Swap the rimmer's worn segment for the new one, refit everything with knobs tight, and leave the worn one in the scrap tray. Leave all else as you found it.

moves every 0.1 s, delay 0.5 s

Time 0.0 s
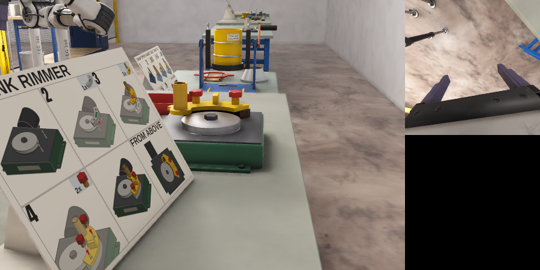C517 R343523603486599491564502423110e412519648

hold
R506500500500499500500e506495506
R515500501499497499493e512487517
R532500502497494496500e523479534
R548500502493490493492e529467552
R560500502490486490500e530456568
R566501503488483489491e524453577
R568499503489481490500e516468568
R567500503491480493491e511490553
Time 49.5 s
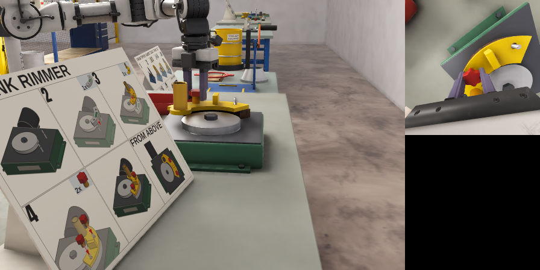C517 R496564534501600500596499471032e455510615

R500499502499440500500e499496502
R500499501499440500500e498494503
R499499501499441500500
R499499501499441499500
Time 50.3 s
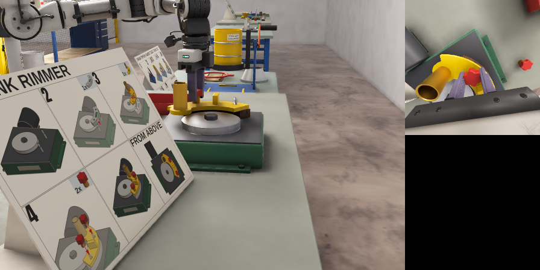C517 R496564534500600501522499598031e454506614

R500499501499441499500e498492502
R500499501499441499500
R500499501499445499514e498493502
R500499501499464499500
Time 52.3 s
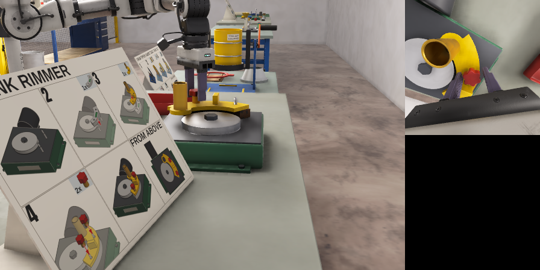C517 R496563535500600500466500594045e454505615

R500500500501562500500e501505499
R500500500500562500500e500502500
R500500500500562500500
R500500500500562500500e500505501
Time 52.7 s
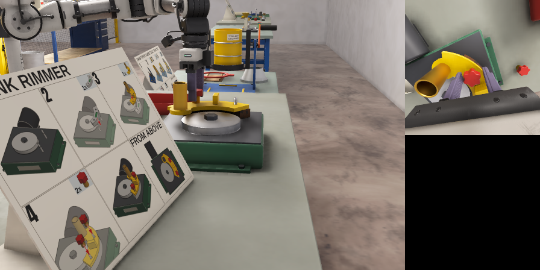C517 R496563535501600500550500586045e454507615

R500500500500562499500
R500500500500562499500e500503501
R500501500500562499500
R500500500501562500500e500502500
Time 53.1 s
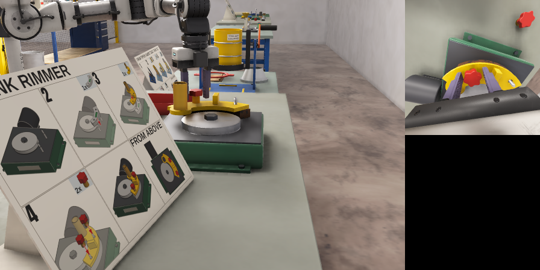C517 R496563535500600500599500517045e454509615

R500500500501562500500
R500500500500562500500e500501500
R500500500500562500500
R500500500500562499500e500500500
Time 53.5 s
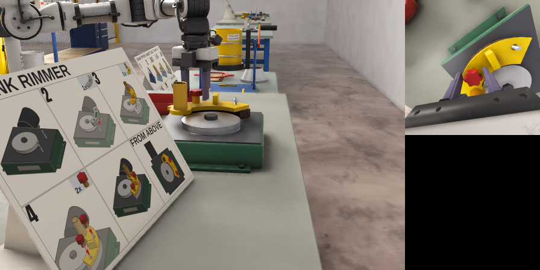C517 R496563535500600499576499435045e455511615

R500500499500558499460
R500500500500537500460
R500500500500515500460
R500500500
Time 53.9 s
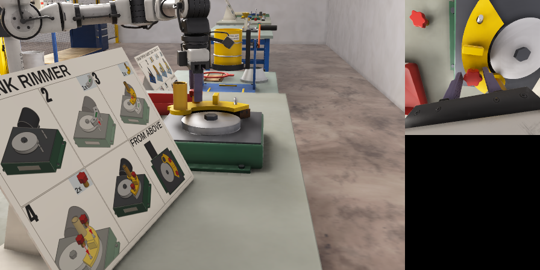C517 R496563535500600500499500400045e455512615

hold
R500500500500500500465
hold
hold
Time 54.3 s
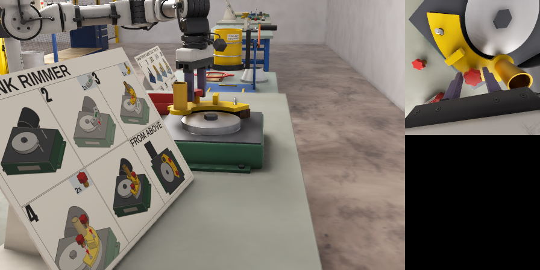C517 R496563535500600500447500415045e455513615

R500500500500475500500e500497500
R500500501500451500500
R500500501500439501500e500494499
R500500501500439501500
R500500501499438501500
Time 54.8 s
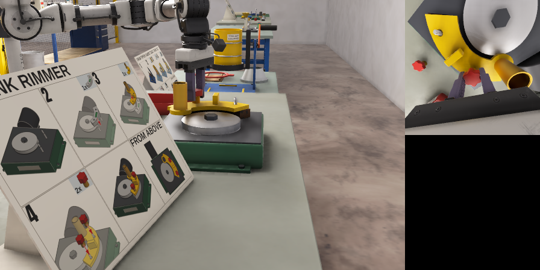C517 R496563535500600500447500415032e455513615

R500500501499438501500e500496500
R500500501499438501500
R500500501499438500500
R500500501499437500500e500498500
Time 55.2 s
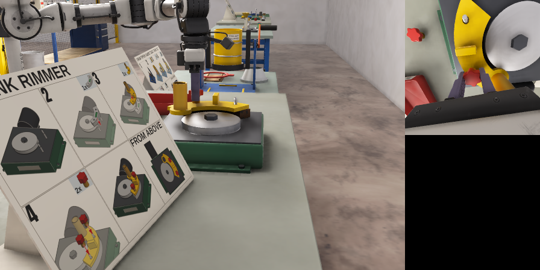C517 R496563534501600500519500402031e455511615

R500500501499437500500
R500500501499438500500e499494501
R500500502499438500500
R500500502499438500500e499496502
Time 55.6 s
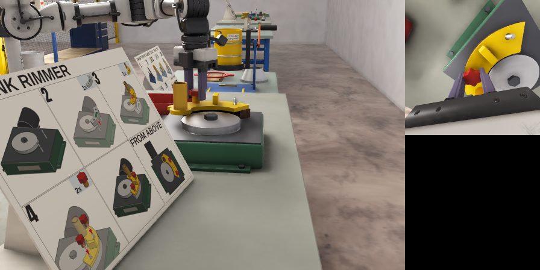C517 R496563534501600500587500451031e455510615

R500500502499438500500
R500500501499438500500e498493503
R500500501499438500500
R499500501499437500500
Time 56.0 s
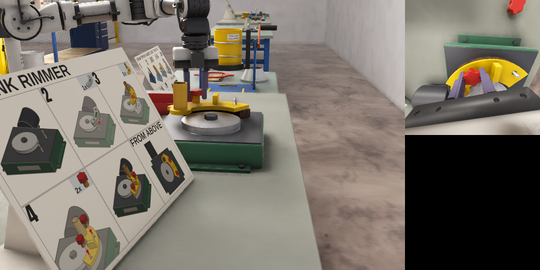C517 R496563534500600501589500546032e455508614

R499500501499437499500e498494503
R499500501499438499500
R500500501499438499500e498494503
R500500501499438500500e498492502
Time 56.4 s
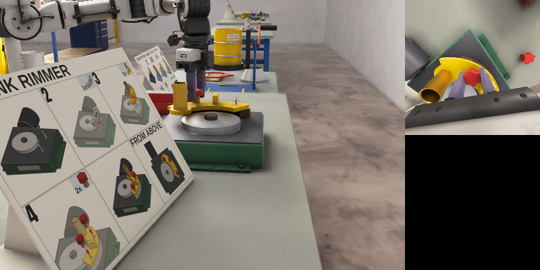C517 R496563534500600501533499595031e455506614

R500500501499438500500
R500500501499438500500
R500500501499442499514e498493502
R500500501499462499500
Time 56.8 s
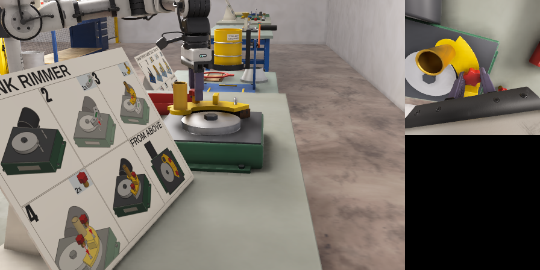C517 R496563535500600500439500579031e454504614

R500500501499484500500
hold
R500500499500504500500
R500500499500525499500
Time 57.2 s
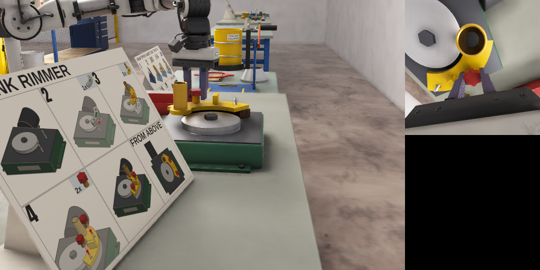C517 R496563535500600500402500517032e454501614

R500500500500547499500e501504500
R500500500500559500500
R500500500501562500500e501504499
R500500500500562500500
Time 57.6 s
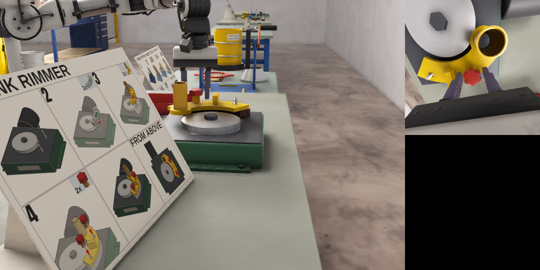C517 R496563535500600500400500505045e454501615

R500500500500562499500e501506500
R500500500500562499500
R500500500501562499500e501504499
R500500500501562500500
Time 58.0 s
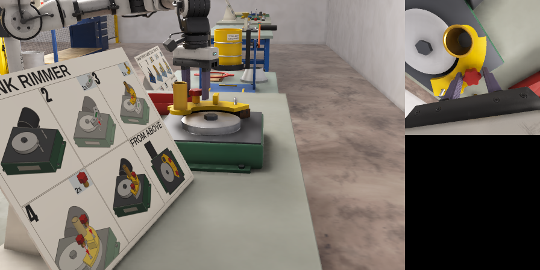C517 R496563535500600500429500571045e454503615

R500500500501562500500e501504499
R500500500500562500500
R500500500500562500500e500504501
R500500500500562500500
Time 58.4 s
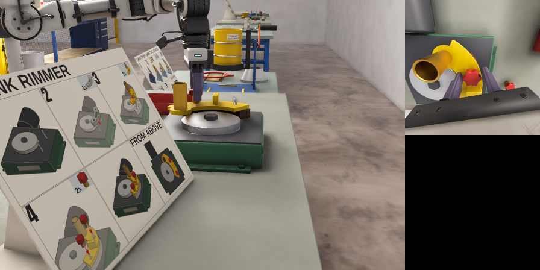C517 R496563535501600500509500600045e454506615

R500500500501562500500e500502500
R500500500500562499500
R500500499500562499500e500502500
R500500500500562500500
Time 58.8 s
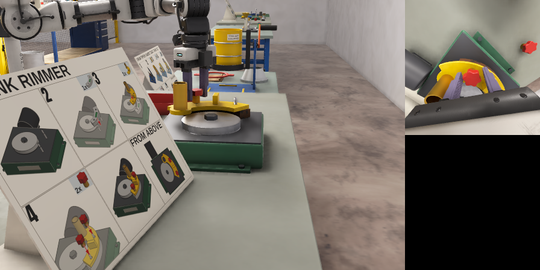C517 R496563535500600500588500548045e454508615

R500500500501562500500e500502500
R500500500500562500500
R500500500500562499500e500503501
R500501500500562499500
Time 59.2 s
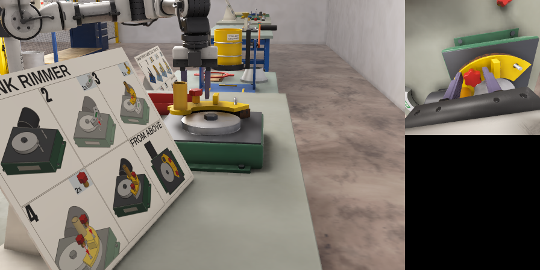C517 R496563535500600499596499474045e455510615

R500500500500562499500e500500500
R499500500501562500500
R500499500501558500460e500499499
R500500499500537500460
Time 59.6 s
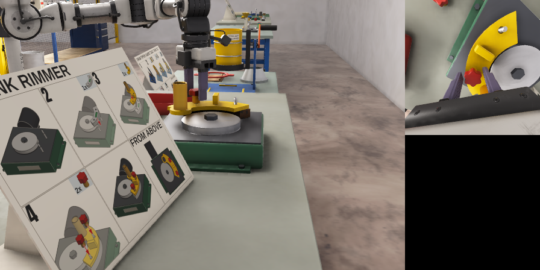C517 R496563535500600500542500409045e455512615

R500500500500515500460
R500500500
hold
R500500500500500500464
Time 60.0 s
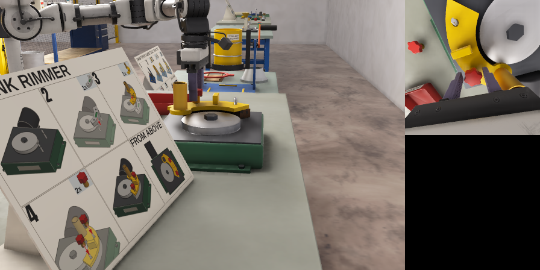C517 R496563535500600500452500412045e455512615

hold
hold
hold
hold
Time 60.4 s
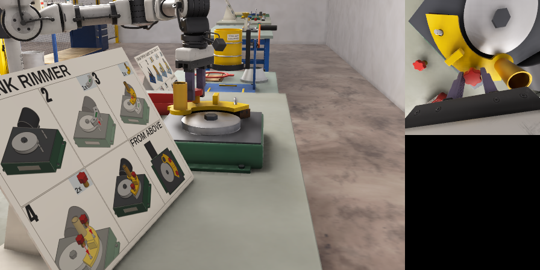C517 R496563535500600500447500415032e455512615

R500500500500475500500
R500500500500451500500e500498500
R501500500499439500500
R501500501499439500500e499495502
R501500501500438500500
R500500501500438500500e499497502
R500500501500438500500
